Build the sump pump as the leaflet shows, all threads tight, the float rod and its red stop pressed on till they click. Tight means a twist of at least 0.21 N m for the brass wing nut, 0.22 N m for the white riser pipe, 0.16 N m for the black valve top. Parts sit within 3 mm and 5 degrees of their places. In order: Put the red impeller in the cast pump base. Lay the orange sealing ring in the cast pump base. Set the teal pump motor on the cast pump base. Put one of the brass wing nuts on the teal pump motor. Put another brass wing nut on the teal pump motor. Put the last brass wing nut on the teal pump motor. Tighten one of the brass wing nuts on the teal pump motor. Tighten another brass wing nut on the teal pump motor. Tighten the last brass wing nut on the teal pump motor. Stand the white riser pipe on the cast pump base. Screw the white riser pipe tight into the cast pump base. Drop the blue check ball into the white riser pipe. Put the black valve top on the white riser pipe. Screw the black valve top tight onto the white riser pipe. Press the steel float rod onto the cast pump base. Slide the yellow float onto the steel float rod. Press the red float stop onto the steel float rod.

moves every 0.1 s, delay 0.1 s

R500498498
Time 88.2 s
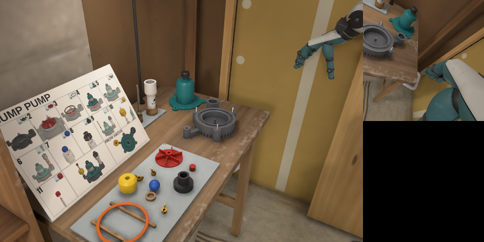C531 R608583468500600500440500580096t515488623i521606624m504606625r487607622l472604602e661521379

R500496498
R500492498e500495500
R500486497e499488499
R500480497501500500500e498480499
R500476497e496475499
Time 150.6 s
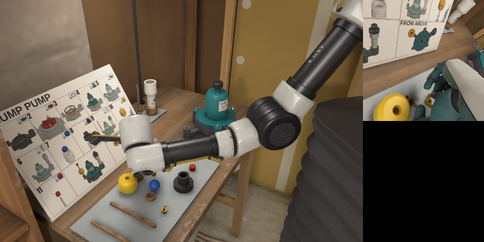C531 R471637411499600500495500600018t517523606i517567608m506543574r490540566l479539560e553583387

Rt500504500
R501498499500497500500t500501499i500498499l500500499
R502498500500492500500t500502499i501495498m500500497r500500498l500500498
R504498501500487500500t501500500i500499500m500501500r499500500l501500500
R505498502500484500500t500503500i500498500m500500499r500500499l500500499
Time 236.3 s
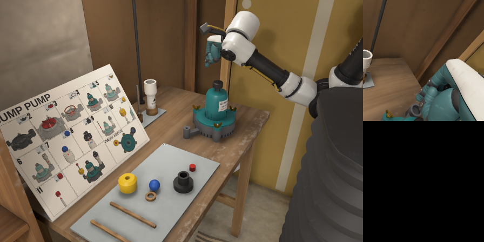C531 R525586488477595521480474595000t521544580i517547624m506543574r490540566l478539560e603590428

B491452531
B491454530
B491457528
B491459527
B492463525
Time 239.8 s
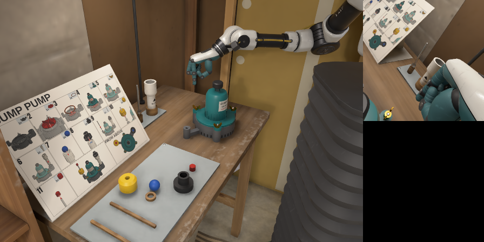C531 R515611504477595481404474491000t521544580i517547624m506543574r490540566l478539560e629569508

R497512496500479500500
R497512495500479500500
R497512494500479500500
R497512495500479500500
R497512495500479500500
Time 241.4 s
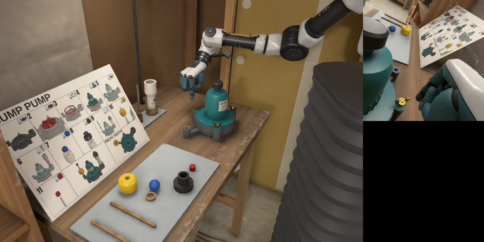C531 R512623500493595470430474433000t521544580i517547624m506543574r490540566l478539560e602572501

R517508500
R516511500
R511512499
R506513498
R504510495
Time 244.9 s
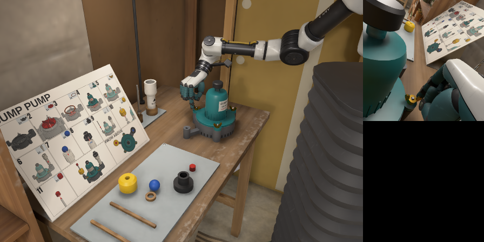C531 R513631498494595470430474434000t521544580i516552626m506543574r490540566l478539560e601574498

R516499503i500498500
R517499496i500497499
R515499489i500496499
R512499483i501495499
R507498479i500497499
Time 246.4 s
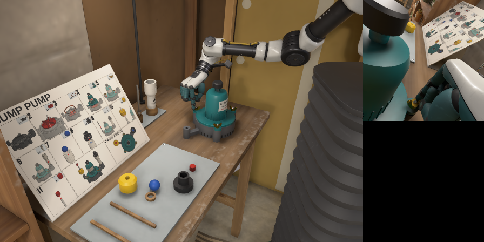C531 R513632496494595470430474434000t521544580i517547624m506543574r490540566l478539560e602575497

R513498511i500501500
R517498504
R517499496i499500500
R515499489i500501500
R511499484i500499500
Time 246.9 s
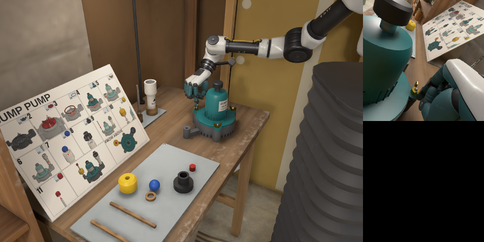C531 R518632500494595470430474434000t521544580i517550625m506543574r490540566l478539560e606573501

R507499481
R500499481
R493499484
R491498488
hold
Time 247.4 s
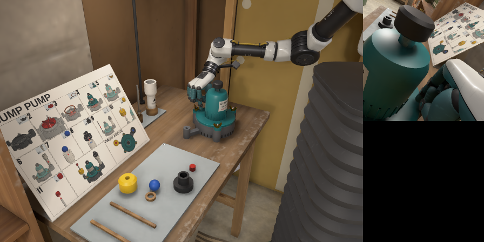C531 R519632493494595470430474434000t521544580i518545624m506543574r490540566l478539560e610576499

Ri499504501
hold
Ri499505502
Ri499506502
hold
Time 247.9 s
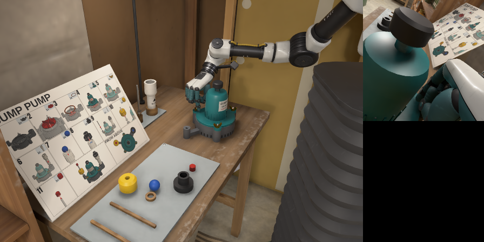C531 R518632492494595470430474434000t521544580i517547624m506543574r490540566l478539560e609576498

hold
Ri499504501
Ri499504501
Ri499505502
R498499499i499505502
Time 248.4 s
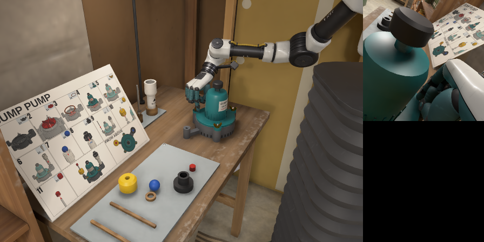C531 R518632492494595470430474434000t521544580i517550625m506543574r490540566l478539560e609576498

R493499500i500498500
R489499501i501495498
R488498506i501494498
R490498512
R495499516i500497499
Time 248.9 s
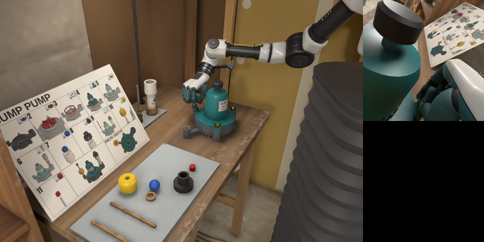C531 R514632493494595470430474434000t521544580i517550625m506543574r490540566l478539560e605576496

R500499516i500499500
R507498514
R511498510
R514498504
R515498498
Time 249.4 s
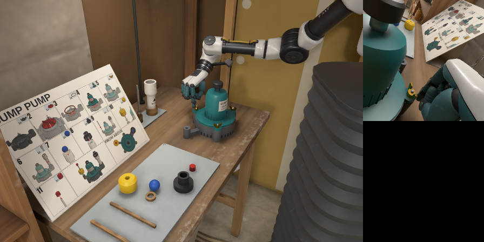C531 R515632500494595470430474434000t521544580i517548625m506543574r490540566l478539560e602573499

R514498492
R510498488
R506498486
R504498485
R500499484
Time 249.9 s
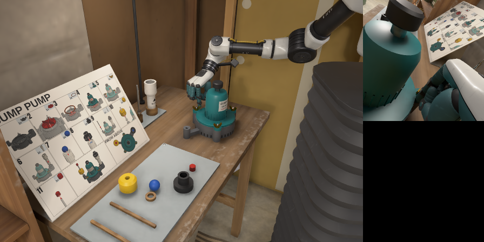C531 R520632498494595470430475434000t521544580i517547624m506543574r490540566l478539560e610574501

R496498486
R500498495
R506498504i499503501
R502499501i499504501
R493499491i500501500
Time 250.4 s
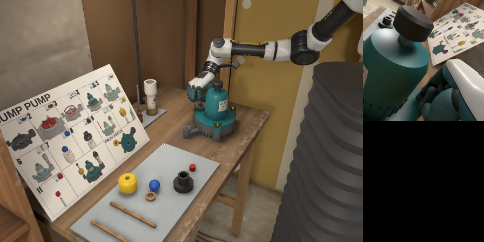C531 R521632495494595470430475434000t521544580i517547624m506543574r490540566l478539560e611575500

R488498486
R490498490i500502501
R501498499i500502501
R511498506i499503501
R505499502i499503501
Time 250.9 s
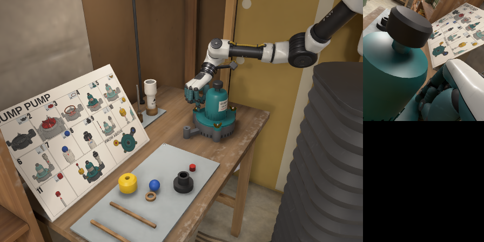C531 R518632492494595470430474434000t521544580i518546624m506543574r490540566l478539560e609577498

R490499492
R483498490i500501500
R486498495
R493499499i500501500
Ri500499500
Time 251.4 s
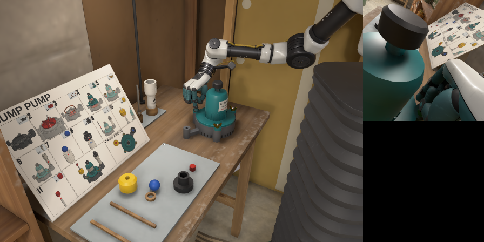C531 R515632491494595470430474434000t521544580i517548624m506543574r490540566l478539560e606577496

Ri500498500
Ri500499500
R501498499
Ri500501500
hold
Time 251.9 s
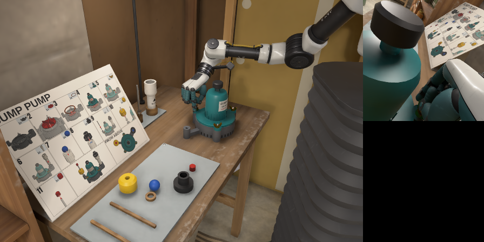C531 R514632491494595470430474434000t521544580i517548624m506543574r490540566l478539560e605577495

R501498498
R503496496
R504489496
R502478499
R499471507i500502501
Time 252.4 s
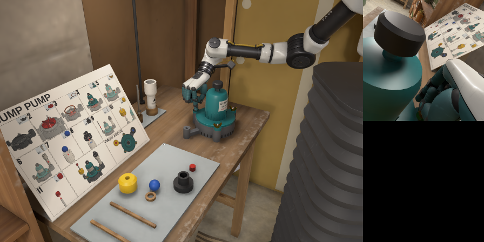C531 R515630490494595470430475434000t521544580i518546624m506543574r490540566l478539560e607577496

R496469517
R494480522
R494498522
R497510514
R498507506
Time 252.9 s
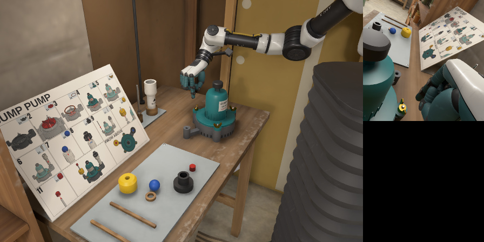C531 R513622499494595470430474434000t521544580i518548625m506543574r490540566l478539560e604572502

hold
hold
hold
R502508495
R503517493
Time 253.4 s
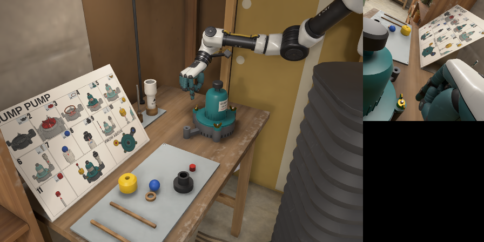C531 R512623500494595470430474434000t521544580i518548625m506543574r490540566l478539560e602572501

R502521493
R501517498
R503509503
R506502506
R510498506
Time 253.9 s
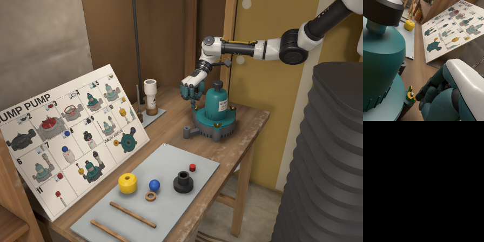C531 R514632499494595470430474434000t521544580i518548625m506543574r490540566l478539560e601574498

R514498503
R515498500
R513498497
Ri500497499
hold
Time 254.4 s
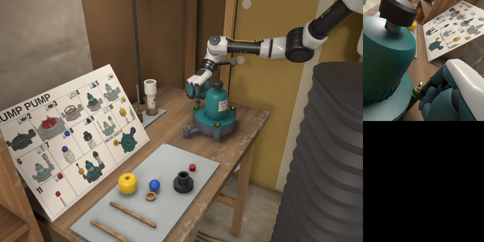C531 R519632500494595470430475434000t521544580i517550625m506543574r490540566l478539560e607573501

Ri500498499
R501498499i500498499
hold
R500498499i500498499
R499498498i500499500
R499498496
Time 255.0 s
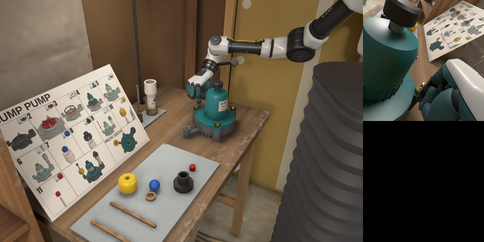C531 R519632500494595470430474434000t521544580i518546623m506543574r490540566l478539560e608573501

R502498492i500502501
R504498488i499503501
R504498485i499505502
R501498484
R497498484i499505501
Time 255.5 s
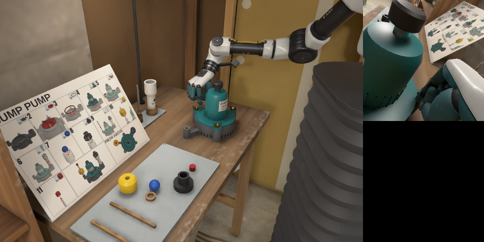C531 R520632497494595470430475434000t521544580i518546624m506543574r490540566l478539560e610574501

R499499490
R505499501
R505499503i499505502
R497499495i499504501
R490498487i500501500
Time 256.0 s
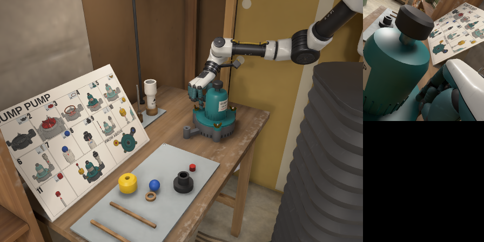C531 R521632495494595470430475434000t521544580i517547624m506543574r490540566l478539560e612575500

R487498487i500501500
R494498494i499506503
R506498502i498510504
R507499503i498512505
R495499495i498509503
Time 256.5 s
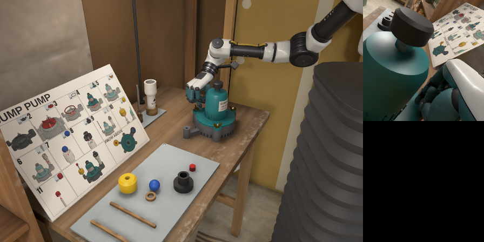C531 R519632493494595470430475434000t521544580i518543622m506543574r490540566l478539560e610576498

R484499490
R482498492
R486498496i498513505
Ri497517506
Ri497519507
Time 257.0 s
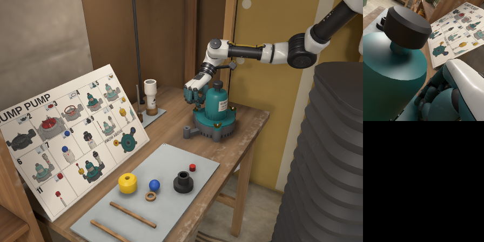C531 R517632491494595470430475434000t521544580i519537619m506543574r490540566l478539560e607577496

Ri496521508
Ri496522508
Ri496522508
Ri496522507
R495498499
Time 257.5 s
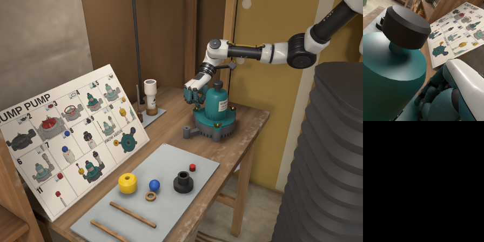C531 R517632491494595470430475434000t521544580i519537619m506543574r490540566l478539560e606577496

R500498498
R503497498
R504496498i496521506
R503489500i500497500
R500478501501501500500i501490499
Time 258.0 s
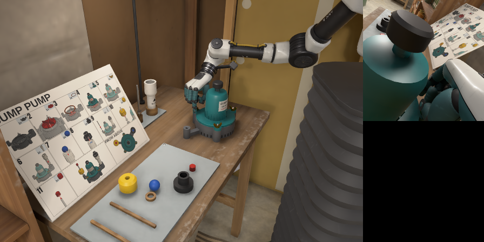C531 R517631491494595470430474434000t521544580i515561627m506543574r490540566l478539560e609577497

R491471504502506500500i502489498
R478471508503513499500i501494498
R467473512504518499500
R463474512504519498500
R462475513504520498500
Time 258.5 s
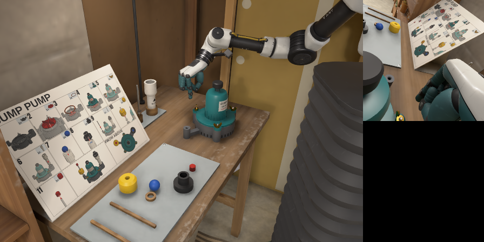C531 R508619495490596476418478446000t521544580i517546624m506543574r490540566l478539560e608575499

R463475513504520498500i500502501
R467477512504518498500
R473480510504515498500
R482486506503510499500
hold
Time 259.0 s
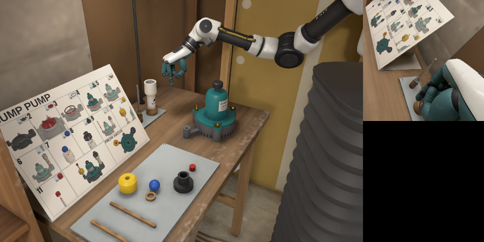C531 R492608502488598485405484472000t521544580i518548625m506543574r490540566l478539560e596575493

R499497500
hold
hold
hold
Rt500500508i499509502m500500504
Rt498491529i500528504m499505522
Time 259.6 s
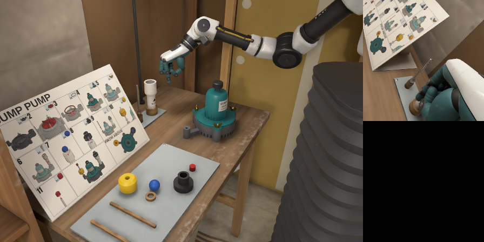C531 R491608502487598486405484473000t521544580i518548625m506543574r490540566l478539560e594575492

Rt496467542i502540503m498522541
Rt495449532i505547498m498554543l501500500
Rt497456513i506533496m499552526
Rt499474499i505520496m502538507
hold
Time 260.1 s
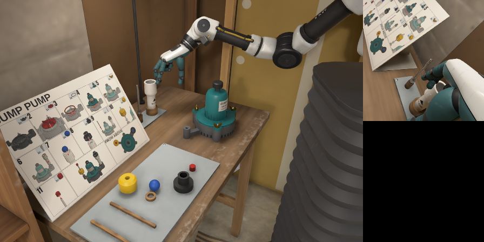C531 R490608502487598486405484473082t516498625i522598627m504590626r490540566l478539560e594575492

Rm502506499
R500498499500501500500t500501500i500501500m501500499
R497497500500506499500
R492495502501510498500t499504501i500497501m500496500
R488492503502515497500t499507502m500498501r500500499l500500499
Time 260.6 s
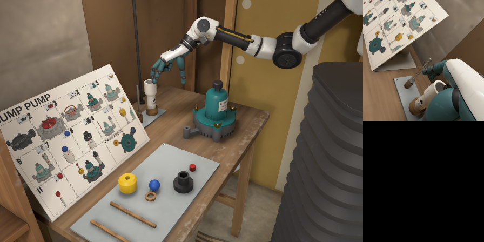C531 R490608502488598486404485476096t516490623i524604625m506604625r490540566l479539560e593575491

R486492504502517496500t500505500i500495500m500495500l501500500
R485492504502519496500t500503500i500497500m500496500
R485492505502519496500t500503500i500497500m500496500
R485492505503519496500t500501500i499500500m500499500
R485492505503519496500t500505501i500498500m500498500l500500499
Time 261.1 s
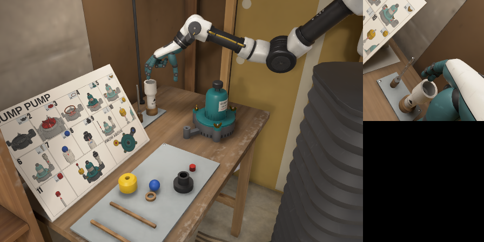C531 R483605505491599492401491505087t515496624i524599626m506598625r490540566l479539560e585576483

R485491505503519496500t500504500i500497500m500496500l499500500
R485492505502519496500i500496500m500495500
R485492505502519496500i500496500m500495500r500500501
R485492504503519496500t500503500i500497500m500495500l501500500
R488492503503516496500i500497500m500495500
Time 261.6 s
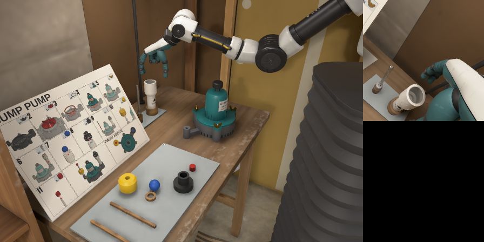C531 R475602509496600497407498536077t515501625i523593626m506593625r490540566l478539560e573571474

R491493502502512497500t500503500i500497500m500496500
R495495501501507499500t500503500i500497500
R499497500i500497500
Rt500503500i500499500m500497500r500501499
Rt500501500i500499500m500499500r500501500
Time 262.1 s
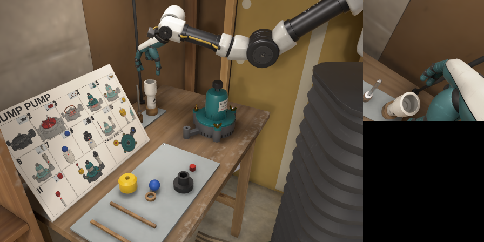C531 R471600510500600500415500553068t515506625i523589626m506588625r490540566l479539560e566566470

Rt500503500m500498500r500500499
R501503499t500501500m500500499r499500500
R502512500t500499500m500501500
R502522501m500502500
R502527501501500500500
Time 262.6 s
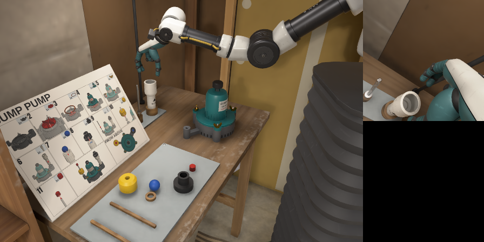C531 R471602510500600500415500552065t515508625i523588626m506586625r490540566l479539560e566567470

R502528500r501500500
R502524499
R502517499500500500500
R501508499
R501503499
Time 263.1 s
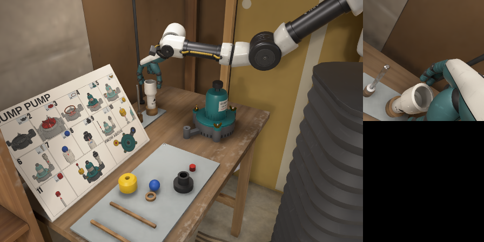C531 R471615511500600500415500552066t515506625i523588626m506587625r490540566l479539560e567568469

hold
hold
Rt500504500i500496500m500494500
Rt500510500i500489500m500488500
Rt500510500m500488500
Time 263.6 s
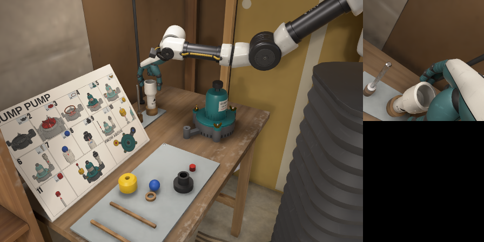C531 R471616511500600500415500552061t515509625i523585626m506584625r491540566l479539560e567568469

Rt500510500i500489500m500495500
Rt500503500i500494500m500496500
Rt500499500i500499500m500499500
Rt501516496i499492498m500491497r500500499l500501499
Rt503534490i499485496m500485495r500500497l500500497
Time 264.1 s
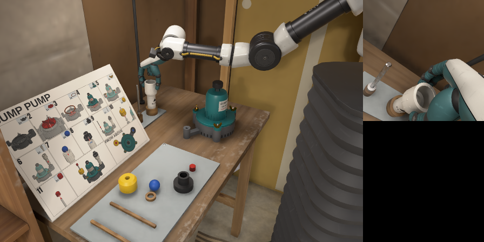C531 R471616511500600500415500552044t515516625i523575626m506575625r491540566l479539559e567568469

R501496499t503538487i498482495m499482494l501500497
R501486499t503533490i498483496m499484495r500500497l501500497
R501476499t502530491i498482496m500483495r499500497
R501470499t501523495i499486498m501487497l500500498
R501472498t500516497i500490498m500491498r500500497l500500498
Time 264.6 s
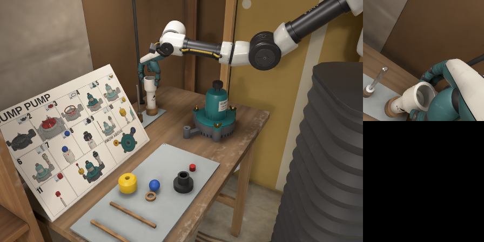C531 R471611511500600500415500552040t516519624i523574625m506573625r490540561l479539555e567568469

R501481498t500514497i499491498m500492498l500501498
Rt500512498i499493499m500493498r500501497l500501498
Rt500511498i499494499m500494498l500501498
Rt501513498i499493499m500493498
Rt501516497m500492498r500501499l500501499
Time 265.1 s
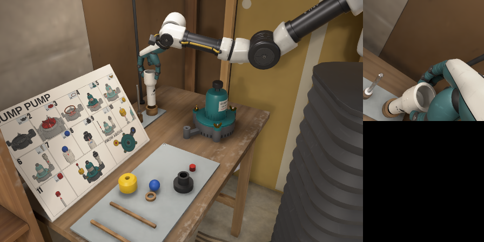C531 R472606511500600500415500552041t515517624i524574626m506573625r490541557l478541552e567567470

R504496500501497501500t501518497i499491499m500491498
R510494500503494504500r500501499l500501499
R517493501505490507500i499491498r499501499
R522492501507487509500t501516497m500492498r499501499
R524490502508485509500t501515498i499493499
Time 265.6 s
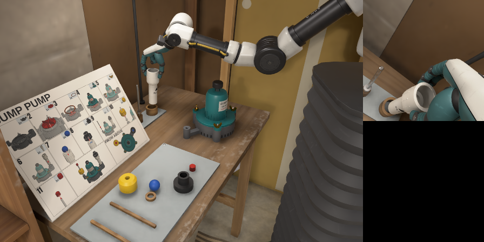C531 R475604512494600505410492544041t515517624i524573626m506573625r490542556l478542551e573572472

R525491501508484509500i499493499m500493498r500501500
R524491501507484509500
R525492502507484508500t501514498
R526492502507483506500
R527493502507482504500t500513498i499494499m500494498
